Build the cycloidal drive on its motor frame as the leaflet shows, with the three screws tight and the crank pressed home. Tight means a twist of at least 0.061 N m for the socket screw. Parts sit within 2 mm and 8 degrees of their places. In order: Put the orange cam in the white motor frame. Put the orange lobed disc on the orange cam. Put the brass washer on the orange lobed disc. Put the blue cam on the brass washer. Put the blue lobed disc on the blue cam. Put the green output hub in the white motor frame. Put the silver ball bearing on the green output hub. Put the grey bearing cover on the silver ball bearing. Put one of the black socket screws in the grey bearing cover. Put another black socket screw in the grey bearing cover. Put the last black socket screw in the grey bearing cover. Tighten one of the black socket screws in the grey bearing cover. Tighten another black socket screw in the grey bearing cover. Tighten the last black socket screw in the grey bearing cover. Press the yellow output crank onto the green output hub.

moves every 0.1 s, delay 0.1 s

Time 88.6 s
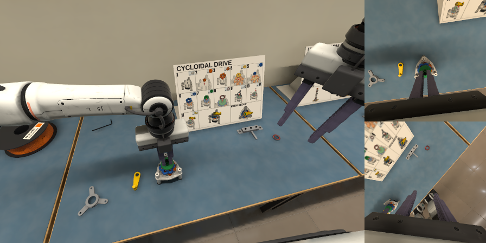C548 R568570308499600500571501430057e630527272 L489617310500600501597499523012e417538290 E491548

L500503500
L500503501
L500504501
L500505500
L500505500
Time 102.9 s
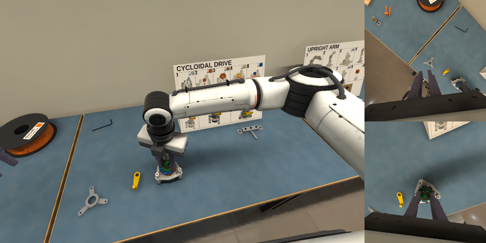C548 R488624312500600499596500473031e562546312 L416569283499600501544500590018e367525230 E491548

hold
R500500500500500500495
hold
R500498500
R500493500
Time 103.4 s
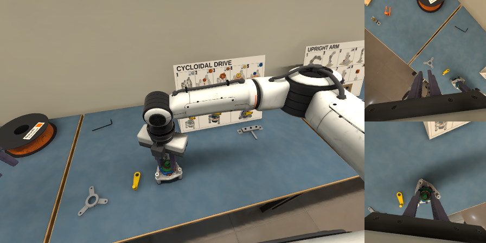C548 R488624312500600499596500473035e562546312 L416569283499600501544500590018e367525230 E491548

R500488500500500500495
R501483500
R500483500
R500488501500500500505
R500494500
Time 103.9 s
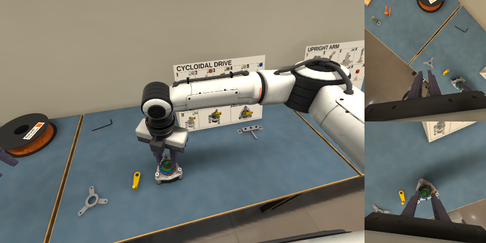C548 R488618312499600499596500473040e563542313 L416569283499600501544500590018e367525230 E491548

hold
hold
hold
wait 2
R501493500 L500496501500500500514
R505485500500501500500 L501496502500501500500
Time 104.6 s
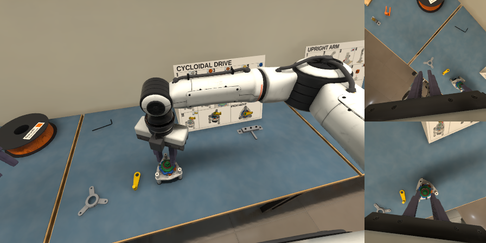C548 R488616312500600499596500473035e563542313 L416569283499600501544500590018e367525230 E491548

R518477500500504500500 L503513506500507500500
R533472499500507500500 L504535509500514500500
R546470499500509500500 L504549511500517500500
R554470497500510499500e552482489 L505553512500517500500
R557471496499510499500e556482483 L506555511500517500500
